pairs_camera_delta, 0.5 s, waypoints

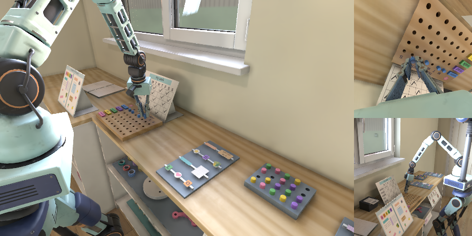R -159 -27 992, 3 76 65, -100 -3 8, 15. Base. Camera 1281, -2 -88 -48

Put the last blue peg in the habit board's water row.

position x=+0 y=+9 z=+5 rotation rx=+0.1 ry=+0.1 rz=+0.0 grip=-6 | base forward=+0 left=+0 turn_left=+0.0
